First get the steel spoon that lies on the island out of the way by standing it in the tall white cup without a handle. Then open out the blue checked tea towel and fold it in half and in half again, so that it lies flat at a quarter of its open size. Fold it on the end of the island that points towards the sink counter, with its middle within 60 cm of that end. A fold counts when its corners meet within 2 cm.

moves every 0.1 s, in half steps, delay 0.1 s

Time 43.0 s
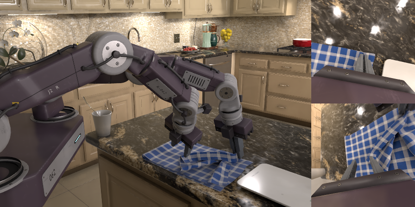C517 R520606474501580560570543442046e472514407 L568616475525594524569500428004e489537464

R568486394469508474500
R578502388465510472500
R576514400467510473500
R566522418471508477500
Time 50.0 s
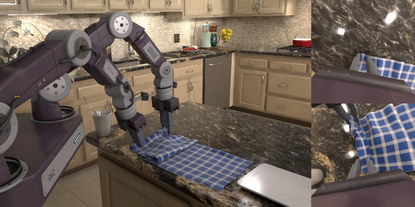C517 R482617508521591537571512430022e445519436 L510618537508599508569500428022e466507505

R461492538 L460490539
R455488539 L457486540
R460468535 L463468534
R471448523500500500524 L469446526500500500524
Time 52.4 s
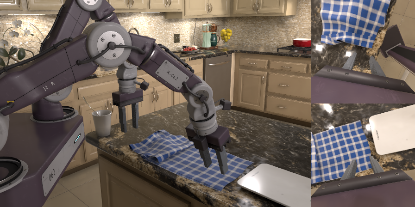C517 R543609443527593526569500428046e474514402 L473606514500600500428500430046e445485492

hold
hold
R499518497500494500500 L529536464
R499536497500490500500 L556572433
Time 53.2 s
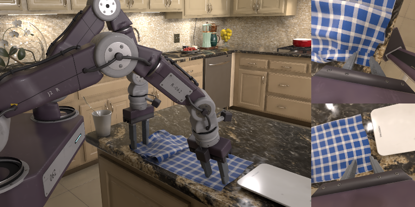C517 R543619443525593527573500432046e477519403 L483619504499600500428500431046e459493491

R495506497 L496508500
R497504496500500500490 L497504498498500499490
R499502497500500500490 L499504497500500500490
R498502499500500500490 L501502498500500500490
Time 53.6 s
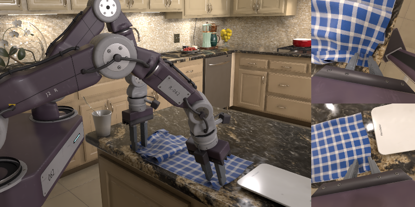C517 R543619442526593528573500432028e477520403 L482620504500600500428500430036e460494492

R498502499499500502490 L499502497500500500490
R498504499499500502490 L498504499500500500490
R498502499500500500491 L498502499500500500490
R498502499500500500492 L498502499500500500490
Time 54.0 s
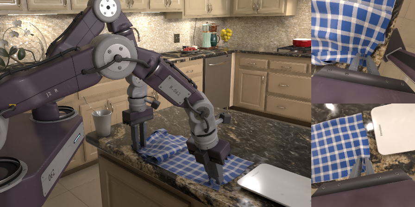C517 R543619442526593527573500432009e477520403 L482620504500600500428500431017e460494492

R498502499500500500495 L498504499500500500492
L498504499500500500492
hold
L498502499
R498496499 L498496499
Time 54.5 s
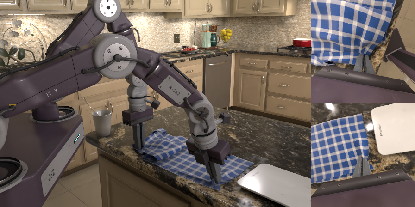C517 R543619442526593527573499432002e477520403 L483620504500600500428500430008e460494492

R497488498 L497490498
R497476498 L497478496500500500495
R497462498 L497464496
R497448498 L497448498
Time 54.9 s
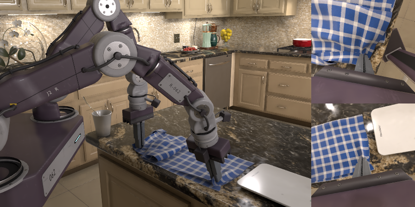C517 R543616443526593527573500432002e476517402 L483617504500600500428500430004e457491490

R497442498 L497442498
R499460497 L498460499
hold
hold
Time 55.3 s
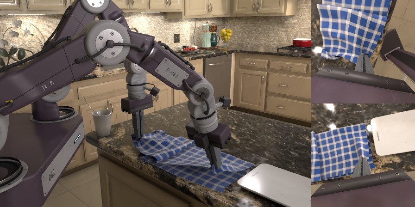C517 R543607442526593527573499432002e474513401 L482608504501600500428500431004e451486488

hold
hold
hold
R495496497
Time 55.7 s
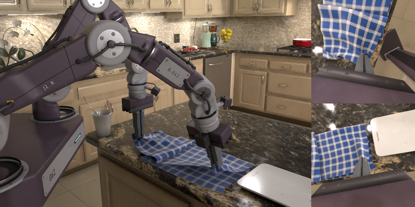C517 R543607442526593527573500432002e474513401 L483608504500600500428500430004e451487488

L497498496
R497498498
L499498497
hold
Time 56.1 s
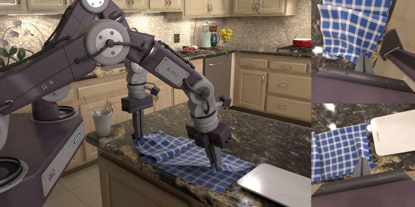C517 R543607442526593527573500432002e474513401 L483608504500600500428500430004e451486488

hold
R504448497503506499500 L506450510503506499500
R512398500504510497500 L518400526505510496500
R522368498508516493500 L534370546508516490500
R532360500514522487500 L549362564513522484500
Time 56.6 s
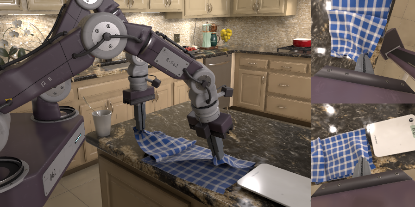C517 R545593443528592528570500428002e470505399 L486595508503600502425503434004e442481484

R545356502519526478500 L566358583522524478500
R554354505523526471500 L583358594527524472500
R563354505525526463500 L601358606536524465500
R570354507528524458500 L614356616541522459500
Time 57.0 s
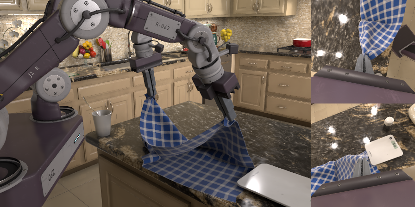C517 R555563443549581533555501417002e463496396 L501565526521597515417525450004e436479482

R576358508527520456500 L625360622545520456500
R580364508526518453500 L631366623547516457500
R582372509524516454500 L637372620545512456500
R579382510522512457500 L638382611541510459500
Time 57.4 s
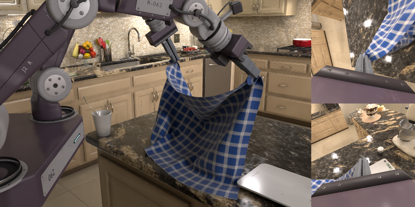C517 R571533445576553537543502410002e462495395 L527537551549579537424560474004e444483489

R569402508518508464500 L622400593533506466500
R559422505512506470500 L605418574527502472500
R553434504510504474500 L592428560525502471500
R545442502512502475500 L579438551527502467500
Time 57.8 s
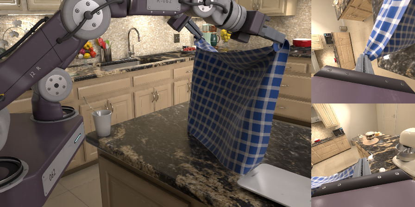C517 R586514448588530537538503408002e469503398 L552519570565558549438578491004e459497500

R531456501510500478500 L561452538525500468500
R514476499505500487500 L530472519516500479500
R502492497 L507486504
L496492500502500497500
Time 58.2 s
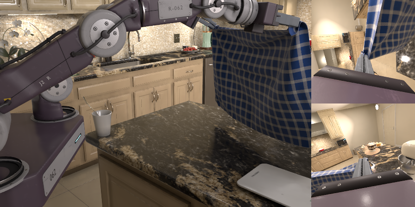C517 R593507449591518538538504408002e472509399 L563512577574539555452588503004e462501502

hold
hold
hold
hold
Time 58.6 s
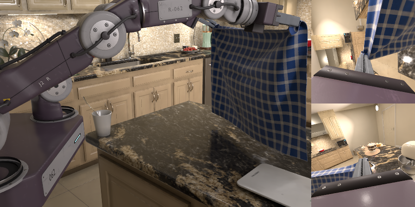C517 R592507449591517538538504408002e472509399 L562511577574538555453588502004e462501502

hold
hold
hold
hold
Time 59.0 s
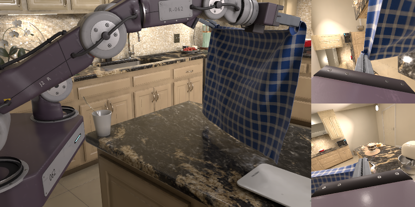C517 R592507449591517538538504408002e472509399 L563511577574538555453588502004e462501502

hold
hold
hold
hold
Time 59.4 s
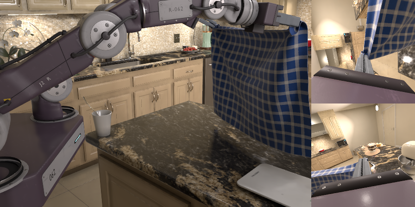C517 R592507449591517538538504408002e472509399 L563511577574539555453588502004e462501502

hold
hold
hold
hold
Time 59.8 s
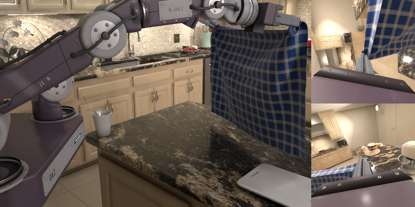C517 R592507449591517538538504408002e472509399 L563511577574539555453588502004e462501502

R491512495496500507500 L492522498496500507500
R483528493494500515500 L483546497491500516500
R466550490491502520500 L463564496485500524500
R443572487489504524500 L442574493481500530500
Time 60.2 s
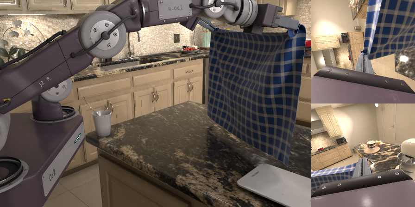C517 R591511448589525538538504408002e470506399 L561518577571546553446584499004e462502503

R417596481488504530500 L417592488479500534500
R397616475484504537500 L396610486479502534500
R381632471481506547500 L376624484477502537500
R371644469480506553500 L366634483475502541500
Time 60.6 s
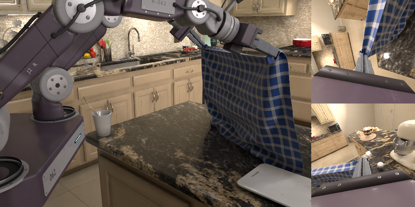C517 R573533445582547532535503406002e458493396 L543539575559568543429569488004e454495503

R363654467479508559500 L361642475471504544500
R358662467478508561500 L359648470470504545500
R354664467478506561500 L355650465473504544500
R350662465480506560500 L352650461474504543500
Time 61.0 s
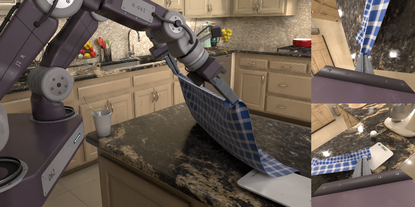C517 R545566439558579519529502404002e453489397 L515569569536590526412541479004e449493506

R353658464481506558500 L357644462475504541500
R356650466483506555500 L363638463474504538500
R363634470487506548500 L375626465477504533500
R374618471489506540500 L389608468482504529500
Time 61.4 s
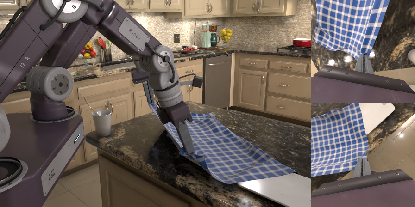C517 R515598432523597506524501403002e456494402 L486600562511599507404512477004e448499514

R391592474491504532500 L407582474489504519500
R409568479494502527500 L425560479
R437542486497502517500 L449536485499502502500
R463524489499502511500 L469520490
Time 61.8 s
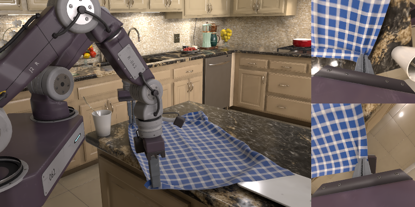C517 R494616428503600500521500402002e460498405 L468617557501600500402501479004e446503519

R483510493 L485508494
hold
hold
R498498499
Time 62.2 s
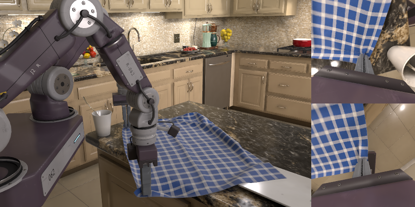C517 R491618427500600500521500402002e460499406 L466618556501600500402501479004e445503519

hold
hold
R500500500
hold
hold
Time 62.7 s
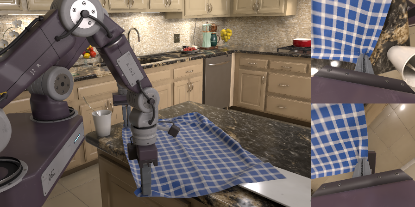C517 R491618427500600500521500402002e460499406 L466618556501600499402500479004e445503519

hold
hold
R497482498 L498476499
R495460497 L498448499
R491440495 L495422497
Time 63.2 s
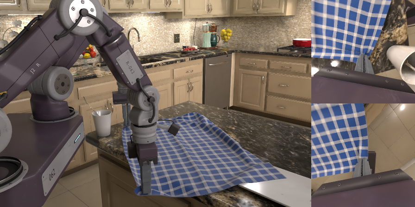C517 R491615427500600500521500402002e458497405 L466614557501600500402500479004e444500517

R483428493 L493406496
R478424495 L490402497
R474432493 L490412497499500502500
R473454494 L489440499
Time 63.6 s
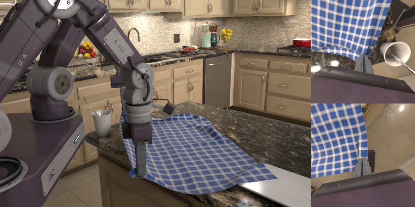C517 R487600426500600500521500402002e449488399 L465594556501600500402501479004e439491509

R473480494 L490472497
R476516494 L490520497
R474548493 L492562498
R476568494 L495586497
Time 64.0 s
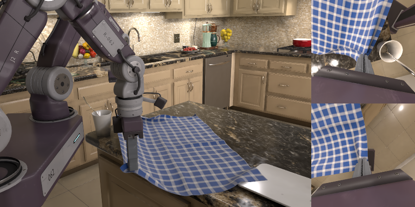C517 R482602425500600500521500402002e447487399 L462597556500600499402500479004e439492510

R478572495 L495592497
R482566495 L495584497
R487552495 L497566498
R491534495 L499540497
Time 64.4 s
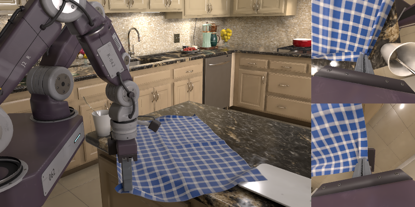C517 R478616425500600500521500402002e453493405 L462615556500600499402500479004e442500518

R496518495 L499520497
L499508497
hold
hold
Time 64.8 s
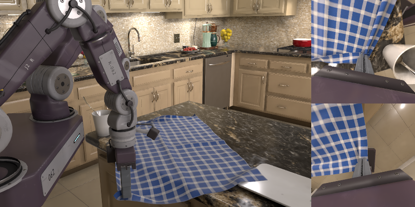C517 R478618424500600500521500402002e454494406 L462618556500600500402500479004e443501519

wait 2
R501500498
hold
R501500498
hold
R501498498
hold
L497504496500500500519
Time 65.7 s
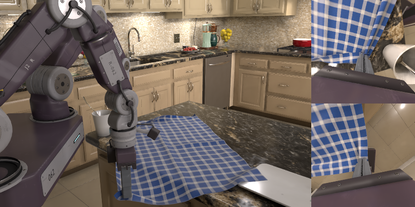C517 R478619424500600500521500402002e454494406 L462618556500600499402500479004e443501519

L497502496
L498500499502500501527
L499496502
L499496506
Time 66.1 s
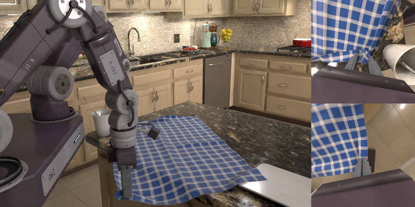C517 R478619425500600500521500402002e454494406 L462618556500600500402500479038e443501519

L494500519
L490502534
L489502544
L489496549
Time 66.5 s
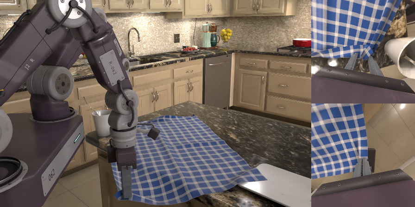C517 R478618424500600500521500402002e454494406 L461618563500600500402500479038e442505522

L489478540
L498458524501500498540
L517440494501492498540
L541430463499482497540
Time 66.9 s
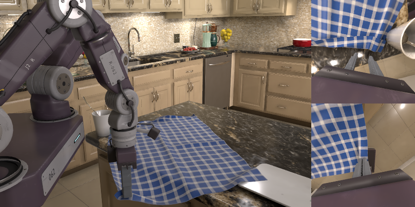C517 R478618425500600500521500402002e454494406 L461611568501600500403500477058e441503522

L561438440497474496530
L575450427496468495500
L587458418496464495500
L596464409494460494500
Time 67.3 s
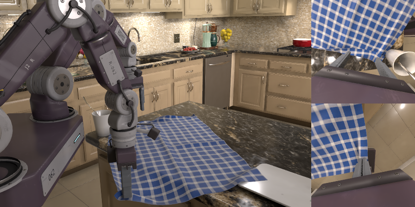C517 R478619424500600500521500402002e454494406 L476600554504600499410503456088e445495511

L604470400494456494500
L609476394494454494500
L614482389492452493500
L619486388493450492500
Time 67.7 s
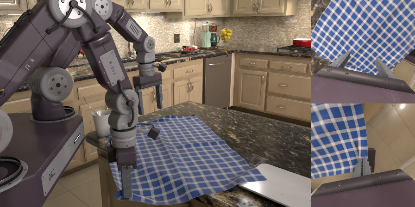C517 R478619424500600500521500402002e454494406 L499594533508600497430504429088e453492500

L619492388493450492500
L619496388493450492500
L617504389493452492500
L613508391494452490500
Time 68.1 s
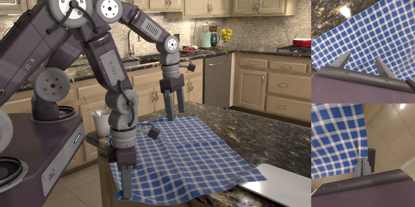C517 R478619424500600500521500402002e454494406 L525594510513599498460504408088e464496489

L606514399496454491500
L601522405495458493500
L592530414495462493500
L582536422495466493500
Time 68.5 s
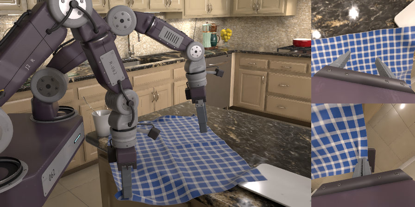C517 R478619424500600500521500402002e454494406 L546598491517598501491502400088e476507480

L569548433495472493500
L552558447497478494500
L529540468498486495500
L512516486
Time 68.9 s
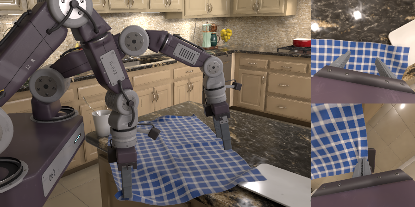C517 R479619424500600500521500402002e454494406 L558608480520598502507500400088e484519475

L502500497
hold
hold
L498500499
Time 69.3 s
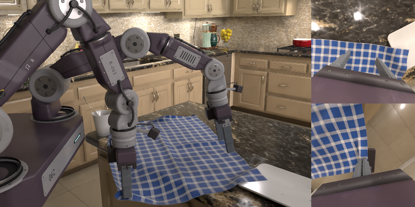C517 R478619424500600500521500402002e454494406 L558608480521598502508500400088e484520475

L498504499500502500500
R498498499 L497522496500514500500
R498494499 L497542496500526500500
R498492499 L497544496500520500500
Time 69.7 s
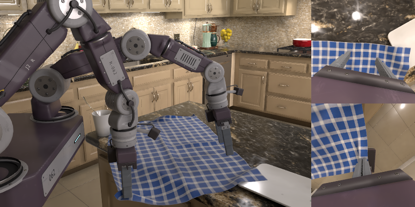C517 R478618424500600500521500402002e454494406 L558613480521598500498500400088e485522475

R498492499 L498536499
R497492498 L498524499
R498492499 L498516499
R504494500 L501506503499498497500
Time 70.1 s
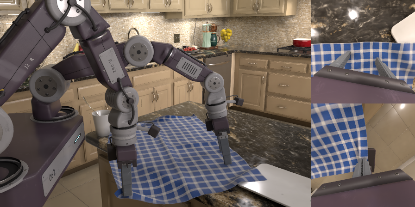C517 R478617424500600500521500402002e453493405 L558620480521598499495500400088e486526476

R512498502500498500500 L507502508500496496500
R526500507500494500500 L516502520499494493500
R539500512500492500500 L525502532500492488500
R553500516500490500500 L534502546501490487500
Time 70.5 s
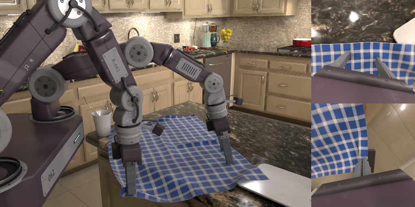C517 R484617426499600500524500403002e456495405 L562619484526597500499500400088e487527478

R561500518501488498500 L541502555501486482500
R569500520501488498500 L546502562500484479500
R574500523499486497500 L548500566503484479500
R576502524498486499500 L550502567503484479500
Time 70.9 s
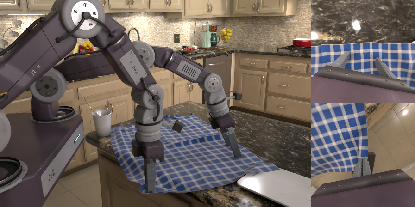C517 R498617430500600500533500406002e462502407 L571619496538592504509500400088e487532483

R576502524500486500500 L550502567503482479500
R576502524501486498500 L549502568504482477500
R577502522501486498500 L548502566504482477500
R572504522501486498500 L546502562506484473500
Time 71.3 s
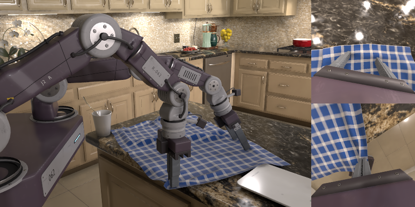C517 R515617436499600500543500410002e470513409 L582619510551585511522500402088e488542488

R568504522501488498500 L544500557508486470500
R557504518501490498500 L535502549509488471500
R546502512501492498500 L528502541507488474500
R532500509502494497500 L517502528506492481500
